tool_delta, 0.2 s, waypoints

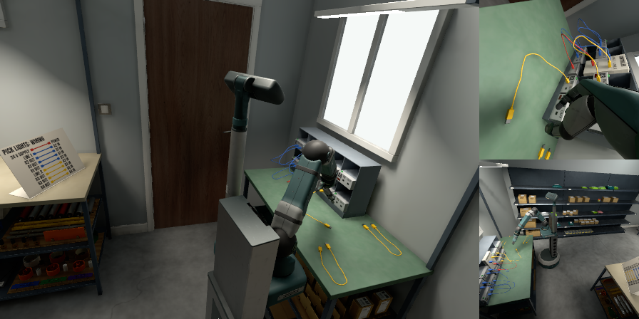R 573 743 1219, 50 86 -9, -5 14 99, 21, tips 15 22 125, 15 72 126, 7 43 74. Base. Camera 918, 4 41 91, 100 -10 0

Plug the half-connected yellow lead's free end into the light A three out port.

R505492515503521528499t500500500i500500500m500500500 B500500500
